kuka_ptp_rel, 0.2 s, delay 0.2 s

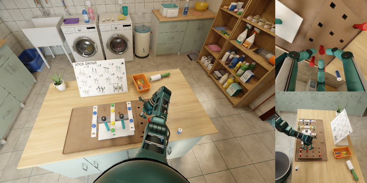R joints 12 39 51 36 -109 66, 550 -38 968, 0 0 -100, 32 -95 0, 33, tips 0 -25 152, 21 12 152, -21 12 152. Torso joints 843. Base. Head 5 49. Camera 107 6 1735, 66 5 -75, 8 -100 0

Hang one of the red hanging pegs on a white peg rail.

PTP_REL {A1 0.12, A2 0.91, A3 -4.67, A4 -0.60, A5 3.03, A6 -2.32}
GRIP(29.9)
SET_thumb({thumb_x 0.0, thumb_y 2.1, thumb_z 0.0})
SET_index({index_x -1.7, index_y -0.5, index_z 0.0})
SET_middle({middle_x 1.6, middle_y -0.4, middle_z 0.2})
